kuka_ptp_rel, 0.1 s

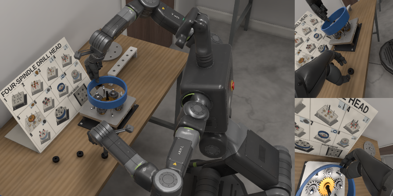R joints 127 9 -103 85 -80 92 -68, 506 14 153, -22 20 -96, 74 -61 -29, 0, tips 14 38 124, 22 52 125, 4 54 125, -10 43 56, -22 42 51. L joints 115 88 -102 123 110 -60 -29, 386 296 62, 0 0 -100, -50 86 0, 39, tips 15 -20 125, 24 -74 126, 6 -74 126, -10 -40 66, -21 -39 59. Torso joints 185. Camera -45 1357 1391, 17 -71 -68, -97 -23 0

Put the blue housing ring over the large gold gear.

R: PTP_REL {A1 -0.06, A2 -0.01, A3 -0.03, A4 -0.07, A5 -0.05, A6 -0.04, A7 -0.05}
R: GRIP(0.0)
L: GRIP(39.2)
